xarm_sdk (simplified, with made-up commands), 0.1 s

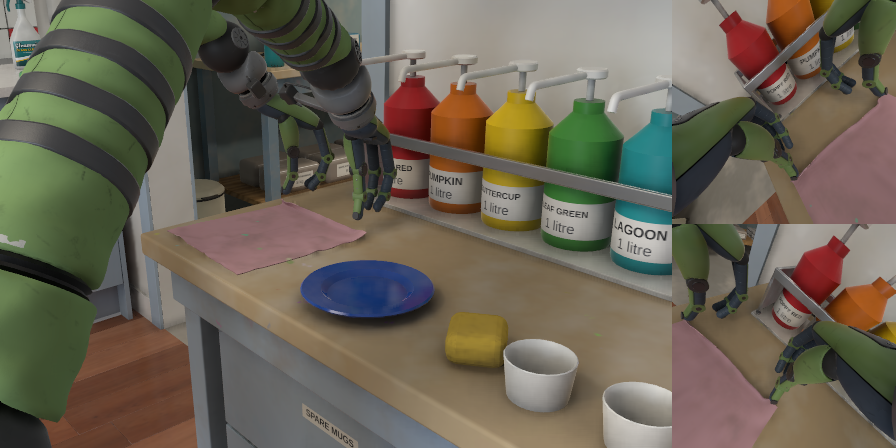R 713 134 901, 0 0 -100, 96 27 0, 28, tips 15 20 147, 23 62 144, 6 63 144. L 714 299 901, 0 0 -100, -96 28 0, 28, tips 14 -20 147, 23 -62 144, 6 -62 144. Camera 25 -624 1234, 60 72 -33, 77 -64 -1
right.set_servo_cartesian([713.3, 134.0, 901.3, -179.9, 0.2, 105.8])
right.set_gripper_position(198)
right.move_thumb(14.6, 19.8, 146.5)
right.move_index(23.1, 62.1, 144.1)
right.move_middle(6.2, 62.6, 143.8)
left.set_servo_cartesian([714.0, 299.4, 900.6, -179.9, 0.0, -106.1])
left.set_gripper_position(199)
left.move_thumb(14.4, -19.8, 146.9)
left.move_index(23.3, -62.3, 144.0)
left.move_middle(6.1, -62.5, 143.7)

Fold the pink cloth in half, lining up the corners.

right.set_servo_cartesian([671.5, 135.5, 924.8, -179.8, 0.2, 103.8])
right.set_gripper_position(200)
right.move_thumb(14.6, 19.2, 146.4)
right.move_index(23.1, 62.2, 144.1)
right.move_middle(6.2, 62.7, 143.7)
left.set_servo_cartesian([674.7, 305.9, 923.6, -180.0, 0.0, -105.4])
left.set_gripper_position(201)
left.move_thumb(14.5, -19.4, 146.9)
left.move_index(23.3, -62.4, 143.9)
left.move_middle(6.1, -62.6, 143.6)
